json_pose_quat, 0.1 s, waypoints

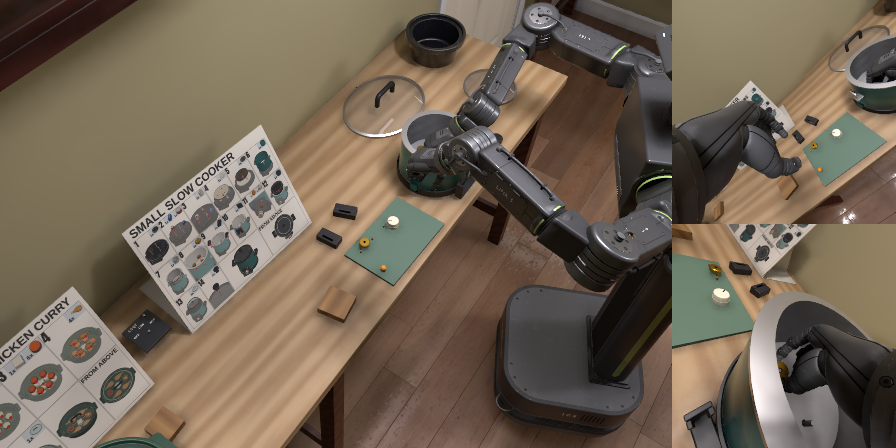R 545 -79 66, -1 16 -99, 100 8 0, 7, tips 2 25 105, 22 52 105, 6 38 58, -8 34 53, -18 33 48. L 563 199 320, -1 -1 -100, -87 49 0, 20, tips 13 -17 104, 13 -62 105, 6 -37 62, -9 -34 55, -19 -34 49. Base. Camera 568 1144 1399, 12 -59 -80, -98 -19 0
{"right": {"position": [0.545, -0.079, 0.066], "rotation": [0.056, -0.676, -0.733, -0.054], "gripper": 0.007, "thumb": [0.002, 0.025, 0.105], "index": [0.022, 0.052, 0.105], "middle": [0.006, 0.038, 0.058], "ring": [-0.008, 0.034, 0.053], "little": [-0.018, 0.033, 0.048]}, "left": {"position": [0.563, 0.199, 0.320], "rotation": [0.004, 0.503, -0.864, 0.001], "gripper": 0.020, "thumb": [0.013, -0.017, 0.104], "index": [0.013, -0.062, 0.105], "middle": [0.006, -0.037, 0.062], "ring": [-0.009, -0.034, 0.055], "little": [-0.019, -0.034, 0.049]}, "base": [0.000, 0.000, 0.000]}

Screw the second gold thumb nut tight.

{"right": {"position": [0.545, -0.079, 0.067], "gripper": 0.000, "thumb": [0.017, 0.037, 0.101], "index": [0.015, 0.042, 0.101], "middle": [0.006, 0.038, 0.057]}, "left": {"position": [0.563, 0.198, 0.320], "rotation": [0.001, 0.501, -0.866, -0.001], "thumb": [0.014, -0.016, 0.104], "index": [0.014, -0.061, 0.105], "little": [-0.018, -0.034, 0.049]}, "base": [-0.001, 0.000, 0.000]}
